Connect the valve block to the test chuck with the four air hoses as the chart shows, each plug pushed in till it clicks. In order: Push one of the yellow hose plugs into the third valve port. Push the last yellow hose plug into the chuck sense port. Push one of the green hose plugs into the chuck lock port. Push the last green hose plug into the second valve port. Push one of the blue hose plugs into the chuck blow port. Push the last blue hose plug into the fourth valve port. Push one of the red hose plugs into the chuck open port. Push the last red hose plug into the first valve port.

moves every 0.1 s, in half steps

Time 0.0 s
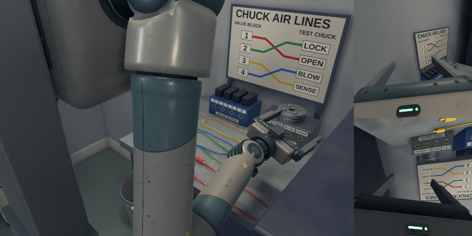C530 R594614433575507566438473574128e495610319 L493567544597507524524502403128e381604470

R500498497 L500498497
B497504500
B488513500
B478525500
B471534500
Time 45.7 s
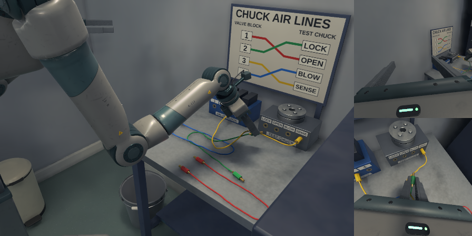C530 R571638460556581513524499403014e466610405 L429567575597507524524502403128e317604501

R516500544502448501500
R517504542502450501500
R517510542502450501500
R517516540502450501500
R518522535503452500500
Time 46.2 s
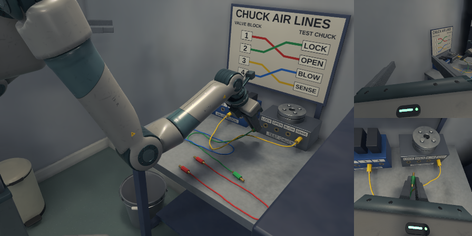C530 R574639470547582532557500418014e477608398 L429567575597507524524502403128e317604501

R522528531503456500500
R526530532503468500500
R530528533
R526518529500492500500
R519508521
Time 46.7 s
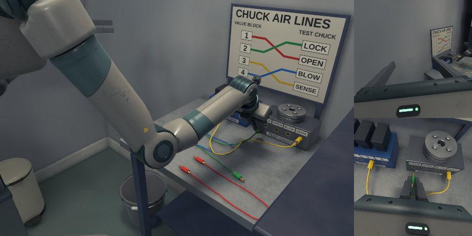C530 R580645477539582542573501431014e486604397 L429567575597507524524502403128e317604501

hold
hold
hold
hold
hold
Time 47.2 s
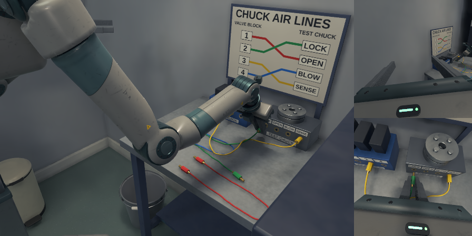C530 R581646478539582542573500432014e487603398 L429567575597507524524502403128e317604501

R503496503
R507496504
R509496505
R507496504
R506496505
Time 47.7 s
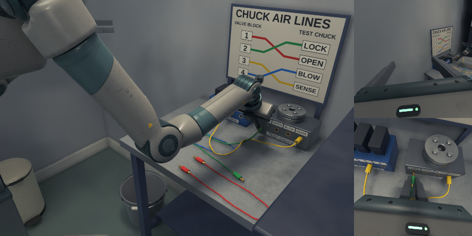C530 R582645479539582542573500432014e489603399 L429567575597507524524502403128e317604501

R506498505
R506498505
R508500506
R508498509
R511498512
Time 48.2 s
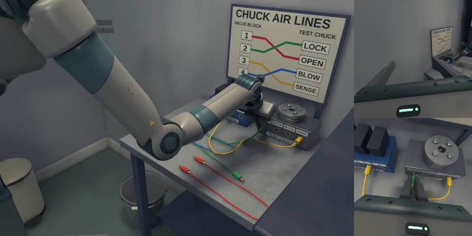C530 R583646480539582542573500432014e490602400 L429567575597507524524502403128e317604501

R516496515
R520496519
R524496525
R528496528
hold
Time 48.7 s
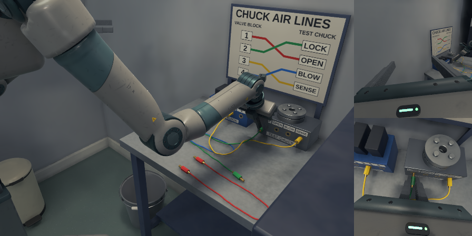C530 R584646481537584539573500432015e492600403 L429567574597507524524502403128e317604502

hold
R514488514
R506488505
R505488504
hold
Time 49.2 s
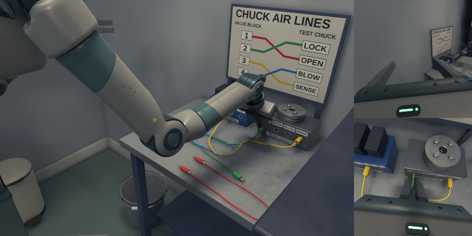C530 R584647481538583540573500432014e492600402 L430567575597507524524502403128e317604502

hold
hold
R505488507
hold
hold
R510490510
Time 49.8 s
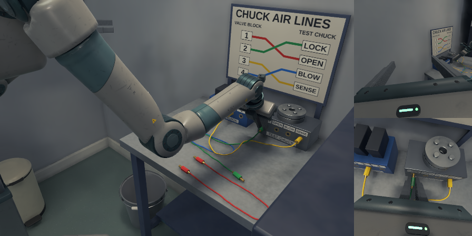C530 R584646481538583541573500432014e491601402 L429567575597507524524502403128e317604501

R514492514
R519492518
R522492521
R524492522
hold
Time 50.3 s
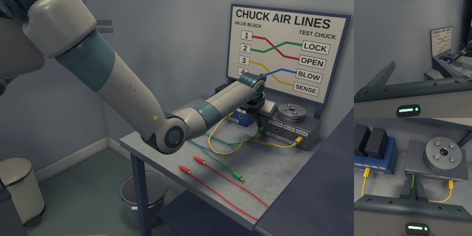C530 R585646483537583541574501432014e493599404 L429567575597507524524502403128e317604501

R517488514
hold
hold
R507488504
R503488500
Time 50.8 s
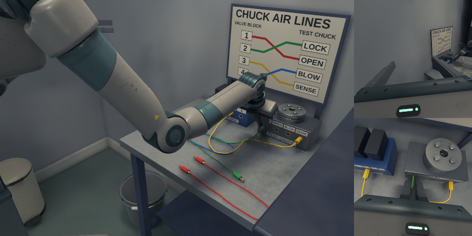C530 R586646483537583541573500432014e493599404 L429567575597507524524502403128e317604501

R501488496
R499488494
hold
R498488496
R498490496
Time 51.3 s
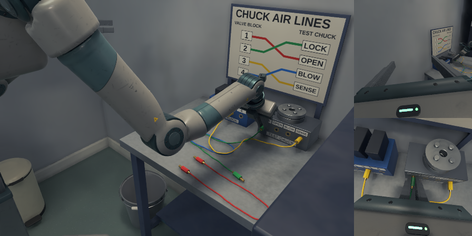C530 R585646483538582542573500432014e492600403 L429567575597507524524502403128e317604501

hold
hold
R500494497
R501494498501500498515
R501494498501500498510
hold
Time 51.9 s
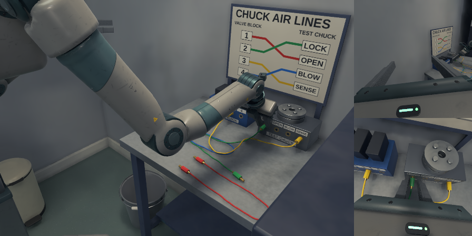C530 R586645483539582542573500432024e492600403 L429567575597507524524502403128e317604501

hold
hold
R495500496
R492500491
R489502488
